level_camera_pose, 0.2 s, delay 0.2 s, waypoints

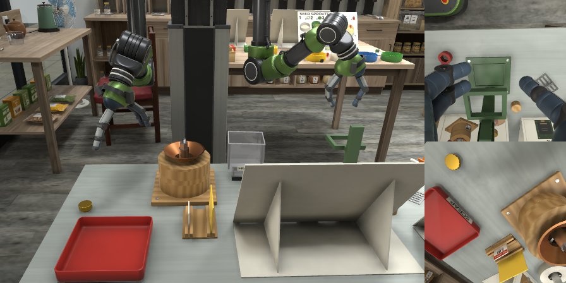R -236 410 891, 0 100 -1, 50 1 86, 126, tips 0 -94 133, 12 92 134, -12 92 135. L 427 373 1101, 0 100 0, 100 0 -7, 55, tips 0 37 145, 12 -35 146, -12 -36 146. Base. Camera 1356, 1 43 90, 100 -1 0
R441602473500600499550501586126t500500500i500500500m500500500 L607593525500600500600500493055t500500500i500500500m500500500 B500500500

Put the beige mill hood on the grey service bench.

R452601477500600500553499585126t500507504i500495503m500495503 Lt500499500
